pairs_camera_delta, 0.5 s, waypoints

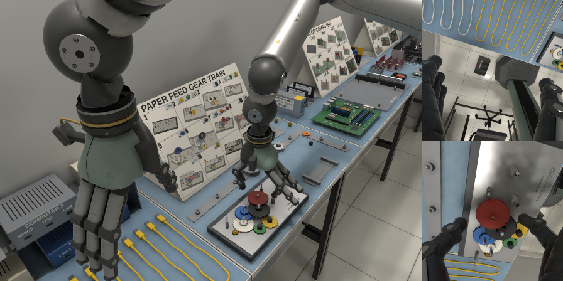R 124 126 799, 7 84 54, 90 17 -39, 70, tips 0 -45 145, 23 101 130, 0 43 146, -23 99 132. L -99 104 410, 5 83 55, 49 -50 71, 126, tips 0 76 145, 23 -74 147, 0 -74 147, -23 -74 147. Base. Camera 1426, -5 -83 -55

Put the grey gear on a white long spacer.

R: position x=-1 y=-51 z=+46 rotation rx=-0.2 ry=-3.2 rz=-2.2 grip=+1 thumb thumb_x=+0 thumb_y=+0 thumb_z=+0 index index_x=+0 index_y=+2 index_z=-2 middle middle_x=+0 middle_y=+0 middle_z=+0 ring ring_x=+0 ring_y=+3 ring_z=-3 | L: position x=+0 y=+0 z=+0 rotation rx=-0.1 ry=+0.0 rz=+0.0 | base forward=+0 left=+0 turn_left=+0.0
